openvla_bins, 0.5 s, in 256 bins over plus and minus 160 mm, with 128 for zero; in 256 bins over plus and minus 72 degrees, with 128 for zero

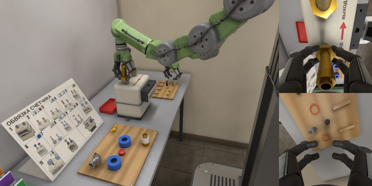R 248 -108 1515, 7 88 47, -75 -26 61, 33, tips 18 -25 130, 18 24 131, -18 24 130, -18 -24 131. L -80 -88 1094, 7 89 45, 91 13 -40, 29, tips 19 22 145, 18 -23 146, -18 -21 145, -18 21 145. Base. Camera 1370, -7 -88 -46

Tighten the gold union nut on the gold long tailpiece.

128 128 128 128 128 128 67 128 128 128 128 128 128 128 128 128 128 128 128 128 128 128 134 213 172 27 128 129 127 128 128 127 128 128 127 128 128 127 128 128 128
